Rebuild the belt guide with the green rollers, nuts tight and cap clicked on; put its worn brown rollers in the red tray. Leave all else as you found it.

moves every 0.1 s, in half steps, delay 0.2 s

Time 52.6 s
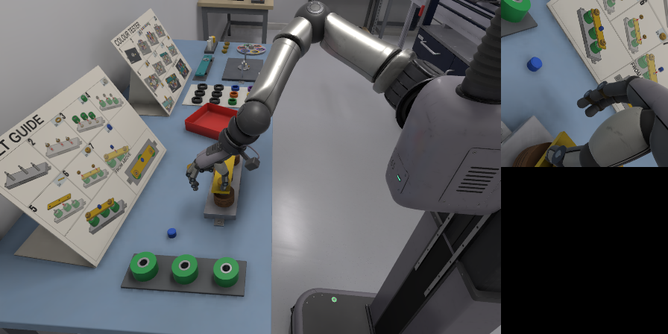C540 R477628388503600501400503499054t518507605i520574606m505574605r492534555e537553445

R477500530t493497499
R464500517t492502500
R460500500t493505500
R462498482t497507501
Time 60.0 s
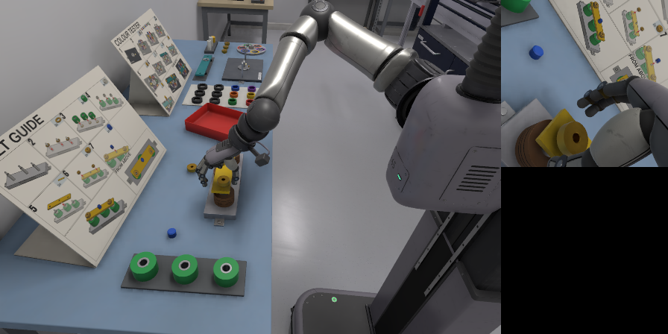C540 R481628390503600501400503499053t512506604i520573606m505572605r492534555e540552448

Rt500510500i500488500m500488500
Rt500509500i500488500m500490500
Rt500508500i500494500m500495500
R500498498t500501499i500498499m500499499
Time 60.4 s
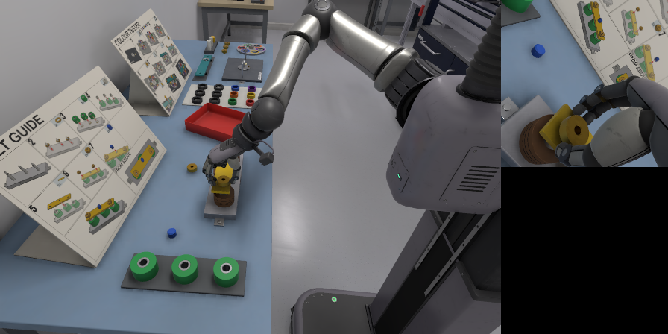C540 R483627390503600501400503499026t512519604i520558606m505558605r492534555e541552448

R500492498t501508498i499496498m500496498r500500499
R500484498t502514496i499493498m500492497r500500497
R494472499i499494498m500493497
R484468502500502500500t501512497i499494499m500493498
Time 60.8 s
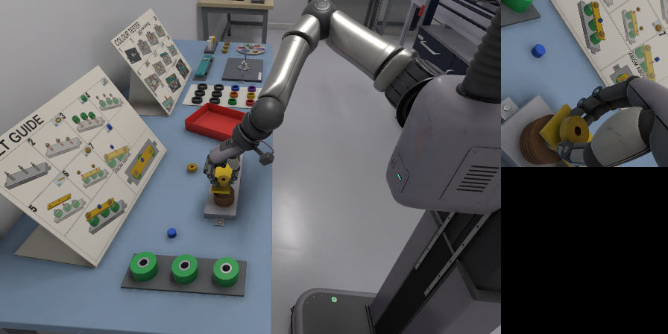C540 R483627390503600501400503499023t513520604i520556605m505556605r492534555e541551448

R461484510r500500498
R438508516500504500500t500514497i499493499r500500498e483512488
R420534520500504500500t500515496i499492498m500492497r500500498
R412550522500504500500t500517495i499491497m500491496r500500498
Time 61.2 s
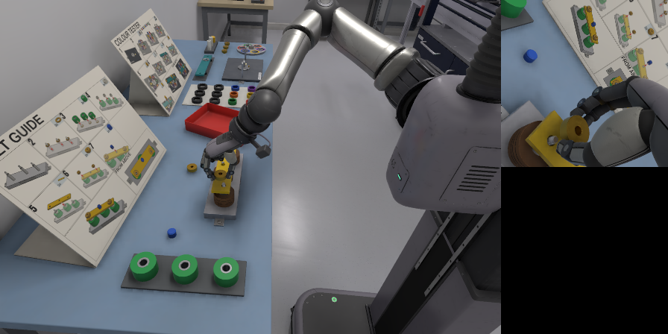C540 R478623391503600501400503500022t513521604i520556606m505556605r492534552e541550447

R413562524500504502500r500500498
R421572525500504502500t501517495r500501498
R440572522i499493498
R456568516
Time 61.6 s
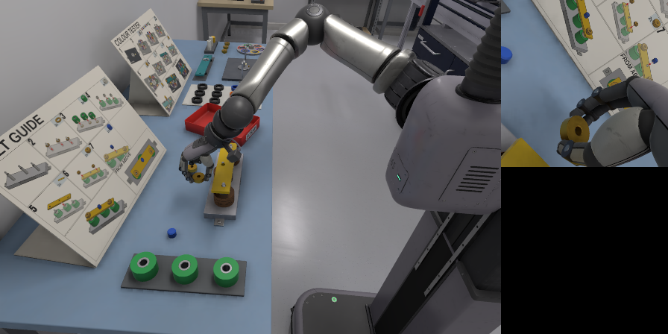C540 R463632396504600500400504502022t513521604i520554605m506555605r492534549e534556442

R473554507r500501499
R486542503
R496528502
R500518500
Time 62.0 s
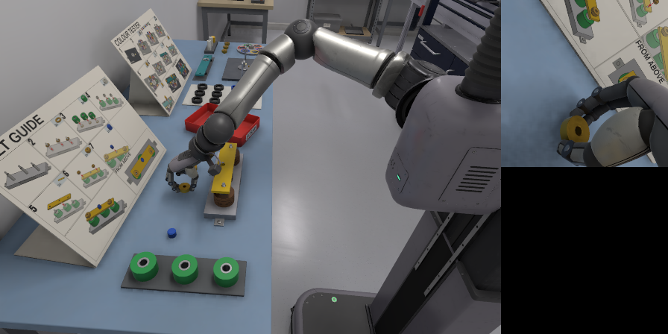C540 R456644398504600500400503503022t513521604i520555605m506555605r492535548e529562438

R502510498500502500500
hold
hold
hold
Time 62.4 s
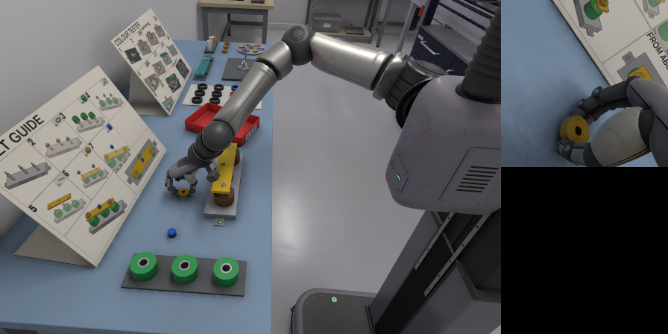C540 R455647399503600500400503503022t513521604i520555605m506555605r492536547e529564438

Rt501513497i499494499m499493498
Rt500504499i500498499m500498499
R502496498t500499500i500501500m500501500
R502494498t500498500i500502500m500502500e502506504
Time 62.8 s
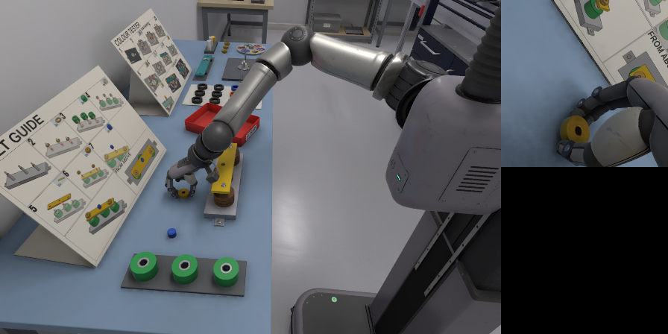C540 R455647399503600500400503504022t513520604i520555606m505556605r492536547e529564438

R504476500t500497500i500503500m500503500
R508456501t500496500i500504500m500504500
R518428504t500493500i500509500m500509500r500499504
R533412511t500498500i500505500m500504500
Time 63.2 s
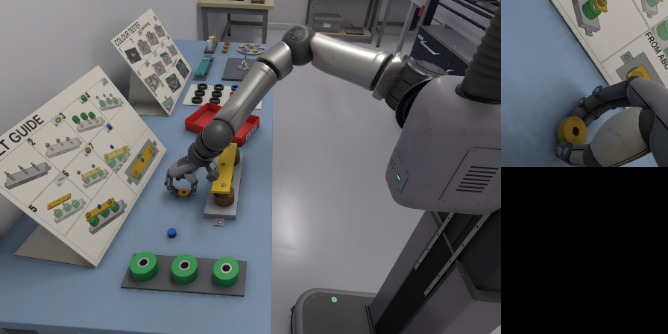C540 R456644399503600500400503504029t512517604i520558605m506559605r492536547e530563439

R554404521t500492500i500511500m500510500r500499505
R576410529500502500500t500489500i500512500m500512500r500499504
R593428535r500499504e584472568
R603452538500504500500e590494571
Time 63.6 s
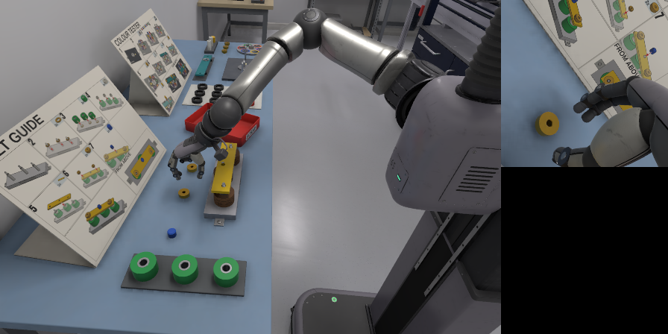C540 R464629402503600500400503504048t512509605i520570606m506570606r492534553e539554447

R597488535
R582518530
R550538519502502498500
R523544508
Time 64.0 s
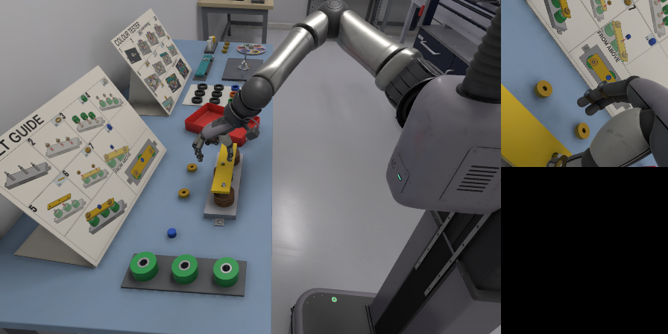C540 R480624409502600500400502506060t512503604i520575606m506576605r492534555e553554458

R506536501
R500526498
R500512498
hold
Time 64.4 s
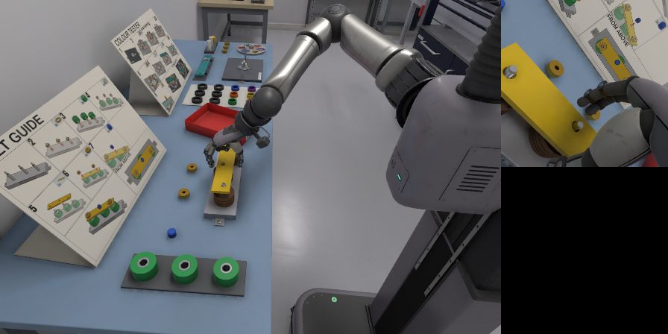C540 R483631410503600501400503507060t512503604i520575606m506576605r492534555e553557459

hold
R500500498
hold
Rt500505500i500497500m500496500
R500500498t500513500i500489500m500488500
Rm500488500
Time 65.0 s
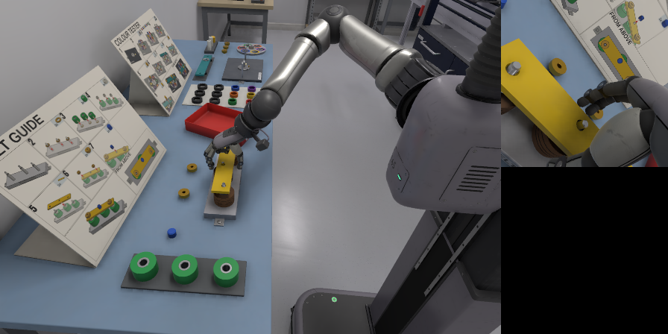C540 R483632410503600501400503507059t512503604i520575606m506575605r492534555e553557458

Rt500511500i500489500m500489500
R500500498t500503499i499500499m500498499
Rt501511498i499497499m499496498r500500498
R500498498t502520496i499493499m499492497
R500490498t502520496i499492499r500500497
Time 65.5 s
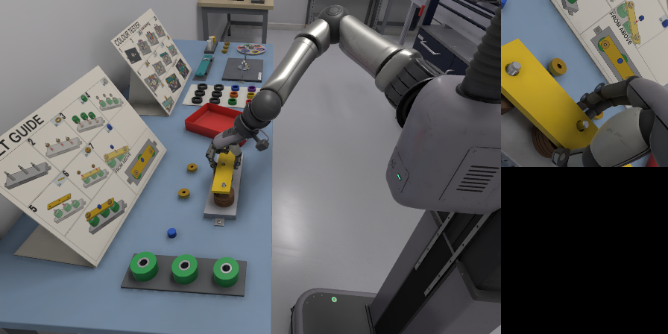C540 R483632410503600501400503507041t512512604i520566605m506566605r492534555e553557458

R500480500t502521496i499489499m500488498
R498464500m500488497r500500498
R492454499i499489498r500500498
R470452501t501522495r500500498
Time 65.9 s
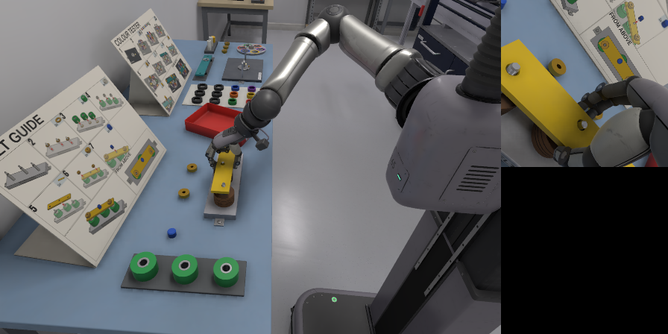C540 R483631410503600501400503506039t513514604i520566605m505566605r492534552e553556459

R443464505
R415492510500500500500i499491499r500500498
R400522513e441508462
R400552515t503525495i499495499r500501498
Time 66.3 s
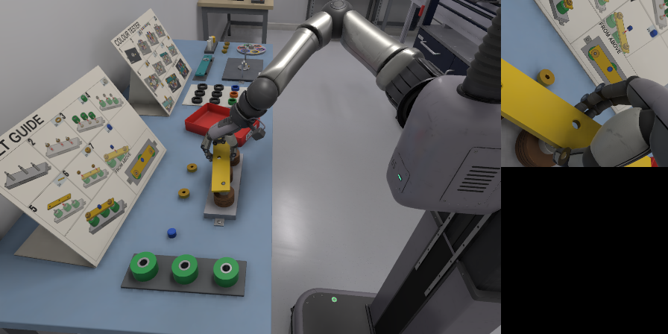C540 R477624410503600501400503506039t511512604i520563605m506565605r492534550e550553456

R410570515t505528495i500498500
R430576513t510530495i500501500m497488497
R449574511t514531495i500501500r500501499
R467562507
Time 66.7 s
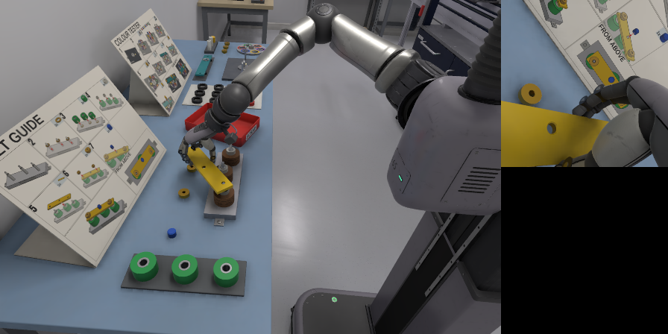C540 R463633411504600500400504505046t504505604i520560605m508567605r492535548e540557449

R482552500t506524494i499492498m498488497
R496534496t497488503i500501500m500505502r500499506
R504494496500500500500t496483505
hold
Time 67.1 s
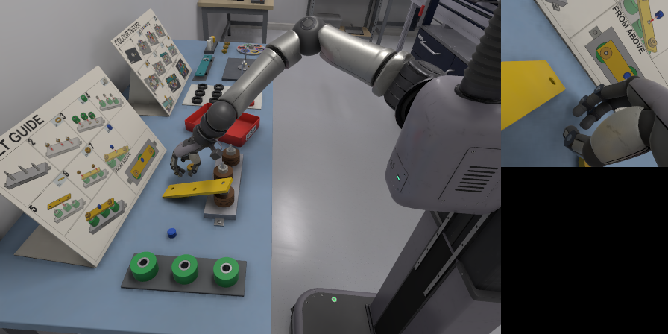C540 R457644413504600500400504506007t516536599i519557604m505553602r492535547e535562446

Rr500500504
hold
hold
R500482498t500498500i500501501m500501500
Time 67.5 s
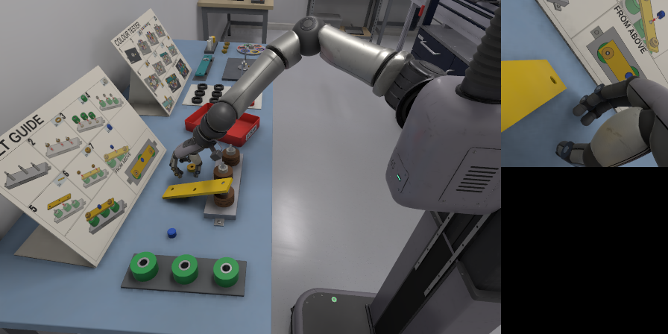C540 R457642412504600500400504506030t513518604i520561605m505561605r492534554e536561446

R502466498t500490500i500510501m500510500
R510450497t500485500i500514500m500515500
R521444494i500512500
R527440491
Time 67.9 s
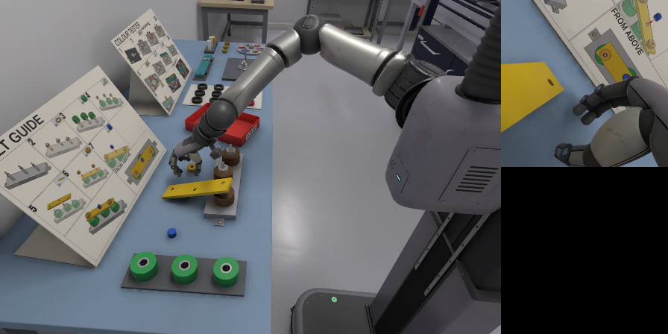C540 R457639412504600500400504506041t513513605i520566606m505566605r492534556e537558446

R525442488
R517458490
R509478493
hold
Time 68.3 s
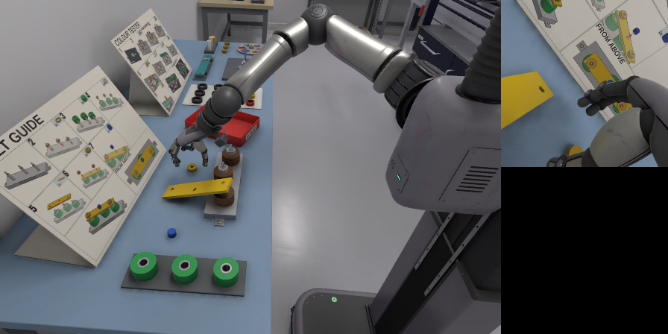C540 R461629411503600500400503506060t513503604i520576606m505576605r492534556e541553449

hold
hold
R500498498
R492496497500498504500
R479494492497496510500
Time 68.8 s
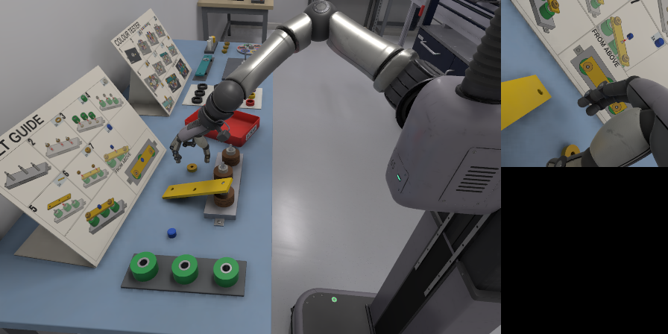C540 R462628411504600500400504506061t513503604i520576606m505576605r492534556e541553449

R461490486492492517500
R444484481490488525500
R432478473487482531500e481506484
R425472467485474535500e478504480
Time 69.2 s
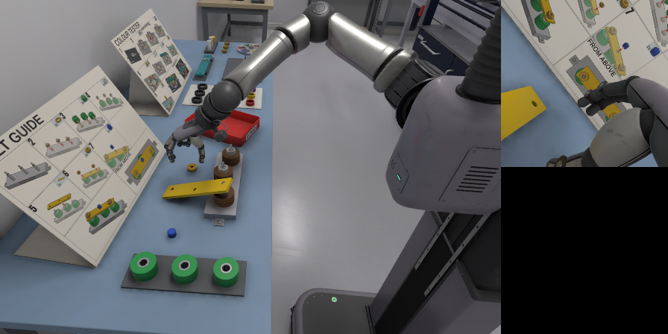C540 R455626409495600496400495502061t513503604i520576606m505576605r492534556e540554448

R424470459482466536500e474506475
R429468449480458536500e473506471
R441470442481450532500
R460474436483442527500
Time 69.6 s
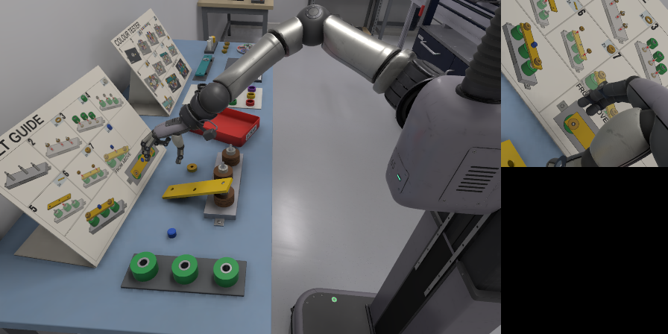C540 R441621402476596484405474485061t513503604i520576606m505576605r492534556e535555444

R480484434488434519500e471518467
R502494436493430509500e467520463
R523508444498428498500e470520461
R542518456505428488500e470520461
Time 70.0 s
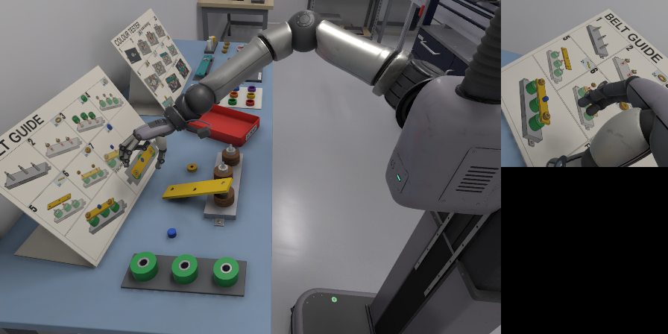C540 R435618389474590466421460454061t513503604i520576606m505576605r492534556e530557437

R557528471512428479500e472520459
R565532488517434471500e474522461
R570534503522440464500e476520458
R571530517526448462500e478518462
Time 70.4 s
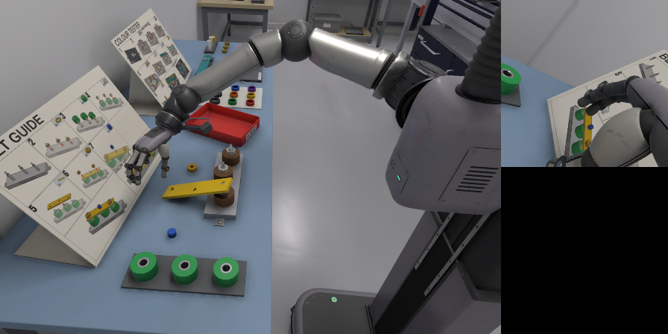C540 R443622382499594465444470423061t513503604i520576606m505576605r492534556e525560430

R566522524528456462500e483514466
R559516530526464464500e485514468
R549510529523472468500e489514473
R540506526521478474500e490512477
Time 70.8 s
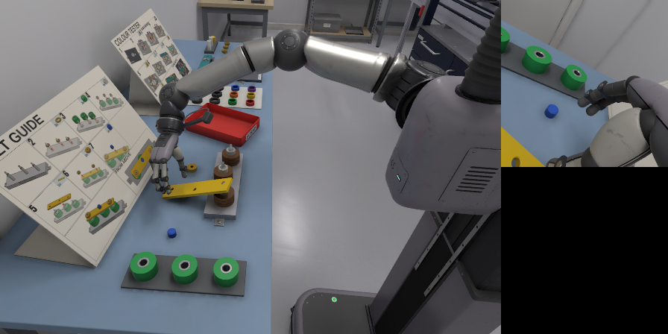C540 R456628385528595483464494407061t513503604i520576606m505576605r492534556e522563424

R528502519516486481500e493508485
R517500512511492489500
R510498503
hold
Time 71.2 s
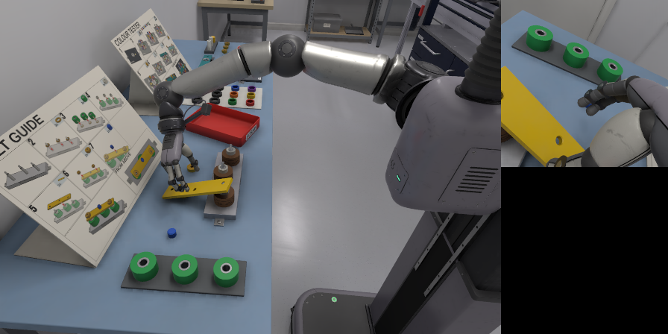C540 R462630389541591496474508404061t513503604i520576606m505576605r492534556e521565421

hold
hold
R508514497
R515530495
R519538494
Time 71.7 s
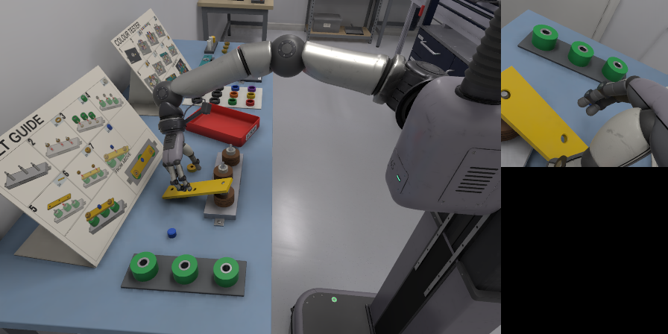C540 R462630390541591497475509404061t513503604i520576606m505576605r492534556e521564421

R516532496
R514524497
R512518497t500505500i500497500m500496500
R508512499t500513500i500489500m500488500
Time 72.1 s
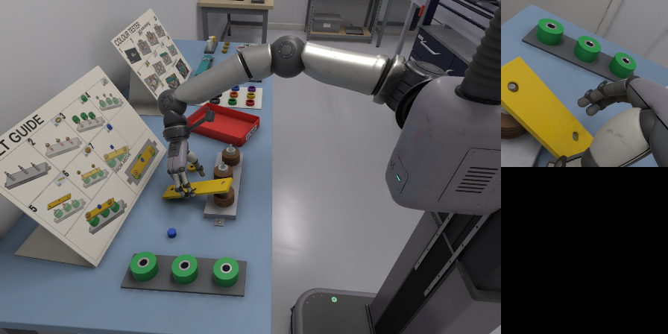C540 R465636389541591497475509404061t513503604i520576606m505576605r492534556e521565423

Rm500488500
R502500498500500498500t500511500i500489500m500488500
Rt500502500i500500499m500499500
Rt501511498i500496499m500496499r500500498
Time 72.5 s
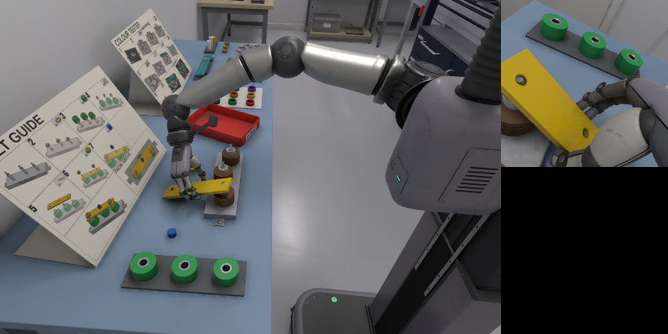C540 R466638389541591497475509404041t513512605i520567606m505566605r492534556e521566424

Rt502522495i499492498m500492497
R502498498t502527493i499489498m500489496r500500497
R502498498502500502500t502525493i499488498m500488496
R502492498501500508500t502527493i499485498m500485496r500500498
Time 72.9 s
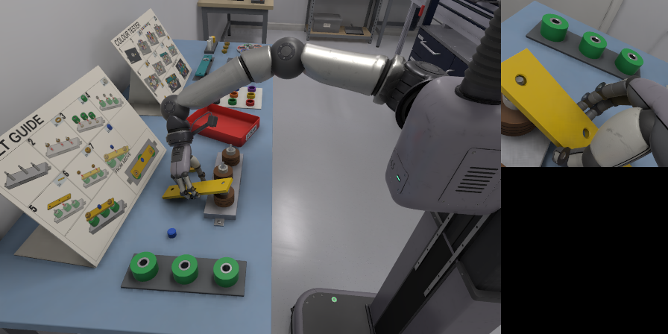C540 R466638389542591497475509404039t513514604i520566605m505566605r492534554e521566423

R500486498502500516500r500500498
R500478498504500524500r500500498
R498470500503500528500
R500462500503500530500i499486497r500500498
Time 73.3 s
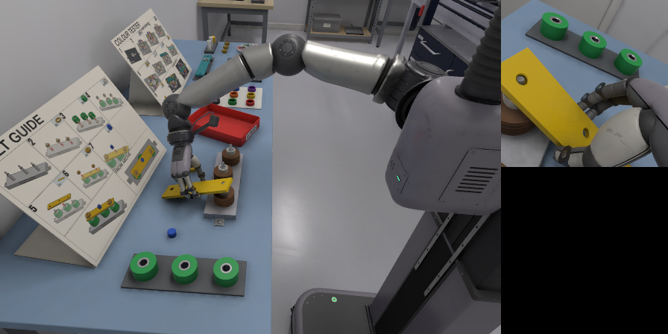C540 R466637389537593498474508404038t513514604i520565605m505565605r492534551e523562426

R498454500503500530500
R498450498505500531500
R498448498505500529500r500501498
R502452498503500528500
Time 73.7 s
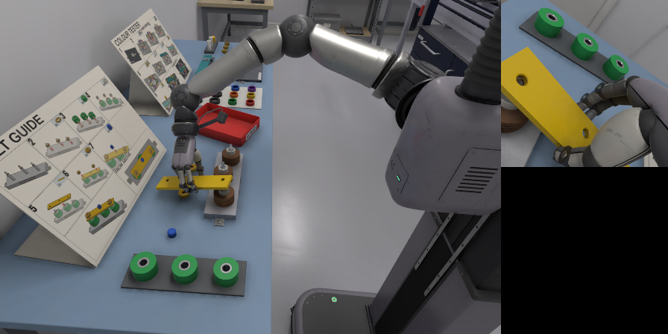C540 R464631389519598500473506404038t512514605i520565605m506565605r492534549e528553432

R504456498504500526500
R504470498502500518500
Rt503528492r499501499
hold
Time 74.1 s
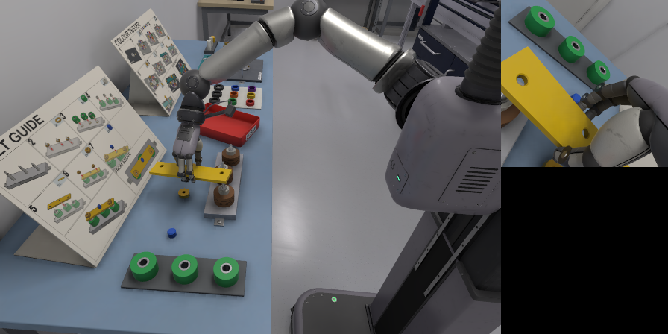C540 R464622390503600503472503404038t512514605i520565605m506565605r492535548e533545436

hold
hold
R494496503500514502500
R487496509502530502500
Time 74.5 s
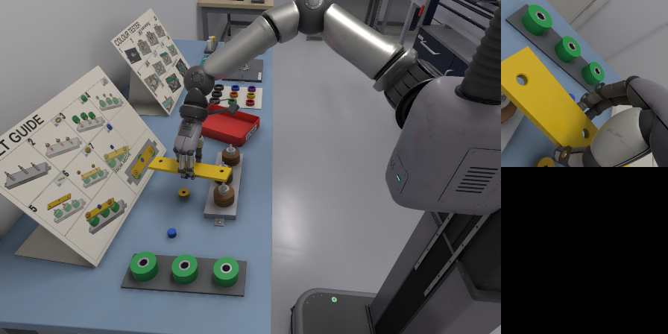C540 R464621390501600503472503404038t513514605i520565605m506565605r491536547e533545436

R483494514502542502500
R482494516502544500500
R482494518502544500500
R484496519502544500500
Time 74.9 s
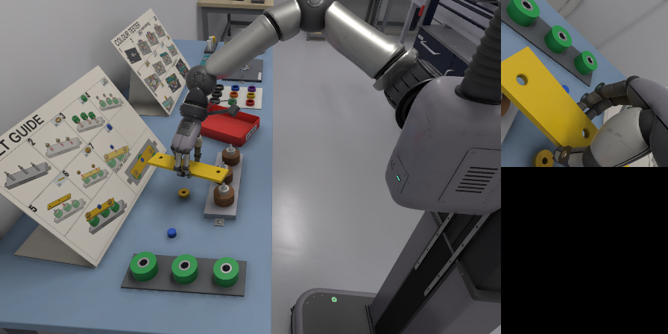C540 R461621392500600503456503410038t513514605i520565605m506565605r491536547e535542435

R486498521504546500500
R488500519504546500500
R488500519504544500500
R490502519502544500500
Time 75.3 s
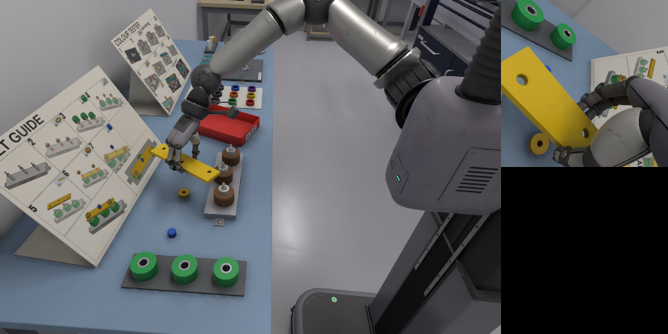C540 R458621397502600504433505426038t513514605i520565605m506565605r491536547e536537432

R492504519502544502500
R494506520502544502500
R494508518504544500500
R496512518504544500500t504528492
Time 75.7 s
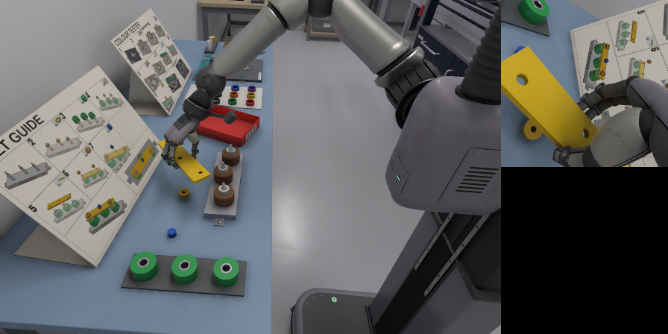C540 R456622402503600505416505446038t513514605i520565605m506565605r491536547e535533426

R496514516504544500500
R499518514502544500500
R499522510502546500500
R497526508504546500500
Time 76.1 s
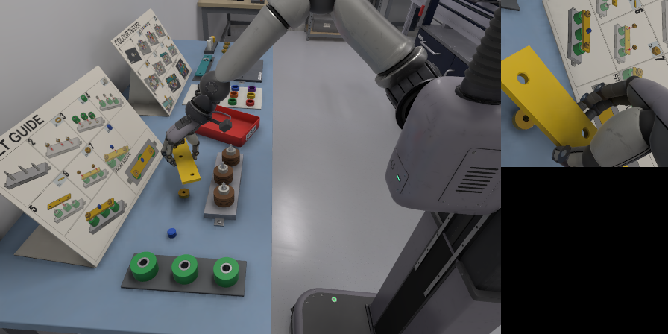C540 R456625406504600505404506471038t514514605i520565605m506565605r491536547e533530417

R499530506504544500500
R500532502504542500500
R502538502502530502500
R504544500
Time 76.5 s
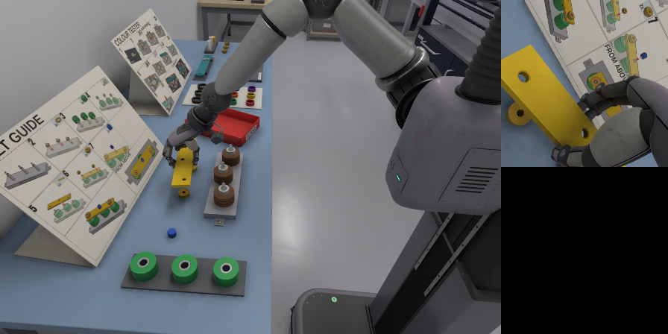C540 R456630409506600505400506498038t514514605i520565605m506565605r491536547e530531403

R504548500
R502548500
R500540498
R498532498t501528492
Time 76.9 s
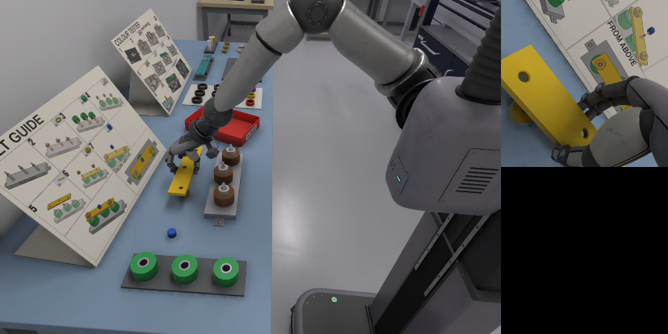C540 R457638409506600505400505508038t515514605i520565605m506565605r491536547e526536400

R500520498
R500514498
hold
R502502498
